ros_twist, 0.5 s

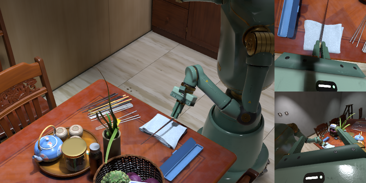R 418 -84 511, -6 100 -7, 99 7 11, 110. L 424 296 85, 43 39 -81, 67 -74 -1, 7. Camera 710 1598 1317, -7 -77 -64, -100 8 1

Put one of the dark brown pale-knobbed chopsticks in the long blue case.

right_twist: {linear: {x: -0.001, y: 0.000, z: 0.000}, angular: {x: 0.00, y: 0.00, z: 0.00}}
right_gripper: {position: 0.110}
left_twist: {linear: {x: -0.143, y: 0.158, z: -0.013}, angular: {x: 0.00, y: 0.00, z: 0.09}}
left_gripper: {position: 0.000}
